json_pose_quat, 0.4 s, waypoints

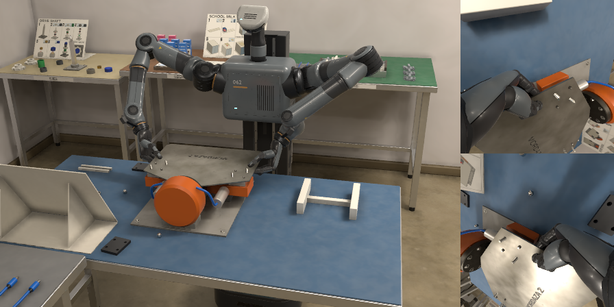R 428 -302 115, 37 91 -16, 16 -24 -96, 0, tips 18 47 121, 25 63 127, 6 59 126, -13 56 121. L 422 59 114, 49 -86 -15, -15 -25 96, 0, tips 18 -46 121, 25 -61 127, 6 -57 126, -13 -54 120. Base. Camera 2174 516 990, -87 -27 -41, -28 96 -3
{"right": {"position": [0.428, -0.302, 0.115], "rotation": [0.616, -0.760, 0.057, -0.200], "gripper": 0.000, "thumb": [0.018, 0.047, 0.121], "index": [0.025, 0.063, 0.127], "middle": [0.006, 0.059, 0.126], "ring": [-0.013, 0.056, 0.121]}, "left": {"position": [0.422, 0.059, 0.114], "rotation": [0.606, 0.751, 0.099, 0.244], "gripper": 0.000, "thumb": [0.018, -0.046, 0.121], "index": [0.025, -0.061, 0.127], "middle": [0.006, -0.057, 0.126], "ring": [-0.013, -0.054, 0.120]}, "base": [0.000, 0.000, 0.000]}

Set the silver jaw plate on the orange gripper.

{"right": {"position": [0.425, -0.301, 0.116], "rotation": [0.616, -0.760, 0.055, -0.201], "thumb": [0.021, 0.067, 0.110], "index": [0.022, 0.036, 0.117], "middle": [0.006, 0.046, 0.120], "ring": [-0.013, 0.052, 0.119]}, "left": {"position": [0.419, 0.059, 0.115], "rotation": [0.607, 0.749, 0.097, 0.246], "thumb": [0.020, -0.067, 0.110], "index": [0.023, -0.035, 0.116], "middle": [0.006, -0.045, 0.120], "ring": [-0.013, -0.051, 0.119]}}
